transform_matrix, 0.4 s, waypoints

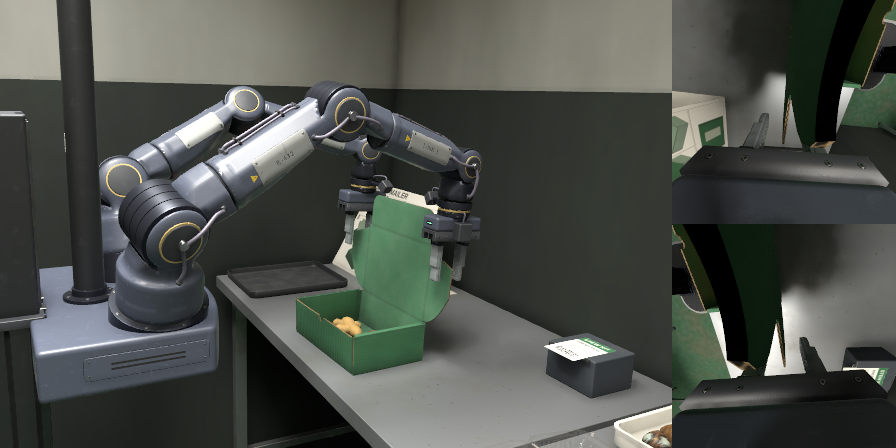R 631 -173 200, -8 0 -100, 100 -1 -8, 44. L 625 175 199, -8 0 -100, -100 -3 8, 43. Base. Camera -154 -1162 559, 46 86 -20, 88 -47 2
right matrix: 0.006 0.997 -0.078 0.631 1.000 -0.006 -0.005 -0.173 -0.005 -0.078 -0.997 0.200; gripper: 0.044
left matrix: 0.025 -0.996 -0.081 0.625 -1.000 -0.025 -0.001 0.175 -0.001 0.081 -0.997 0.199; gripper: 0.043
base: 0.000 0.000 0.000

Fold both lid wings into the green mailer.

right matrix: 0.006 0.997 -0.079 0.631 1.000 -0.006 -0.005 -0.173 -0.005 -0.079 -0.997 0.200; gripper: 0.001
left matrix: 0.025 -0.996 -0.082 0.625 -1.000 -0.025 -0.001 0.175 -0.001 0.082 -0.997 0.199; gripper: 0.000
